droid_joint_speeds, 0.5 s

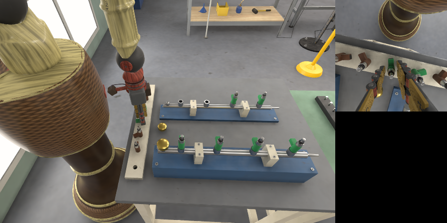R joints 28 12 55 111 0 2 -23, 321 -154 48, -1 0 -100, 9 100 0, 30. Torso joints 421. Base. Camera 286 -631 631, 19 62 -76, 95 -32 -2

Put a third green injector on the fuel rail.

[0.00, 0.01, 0.02, -0.02, -0.04, 0.00, 0.04, 1.00, 0.000, 0.000, 0.000, 0.000]
